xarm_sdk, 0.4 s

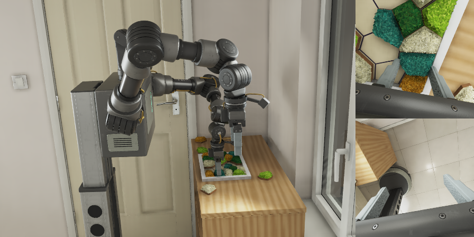R 449 -446 433, 0 0 -100, 0 -100 0, 110. L 420 232 34, 0 0 -100, 6 -100 0, 58. Base. Camera 344 -1633 895, -6 95 -30, 100 4 -5
right.set_servo_cartesian([449.1, -446.5, 433.0, -180.0, 0.0, 0.0])
right.set_gripper_position(850)
left.set_servo_cartesian([420.1, 232.5, 34.0, -179.8, -0.1, 3.7])
left.set_gripper_position(448)
base.move(0.0, 0.0, 0.0)

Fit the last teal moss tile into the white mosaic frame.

right.set_servo_cartesian([449.0, -446.6, 433.0, -180.0, 0.0, 0.0])
left.set_servo_cartesian([419.4, 231.8, 32.8, -179.8, -0.1, 3.2])
left.set_gripper_position(564)
base.move(-0.1, 0.0, 0.0)
